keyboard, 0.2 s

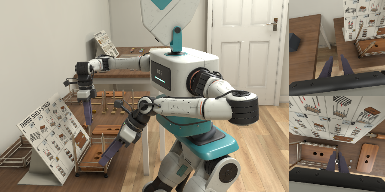R -284 575 1410, 0 100 0, 11 0 99, 11. L -163 556 1012, -64 77 7, 10 0 99, 32. Base. Camera 729, -1 31 95, 100 4 0

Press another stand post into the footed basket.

R> f5 x11
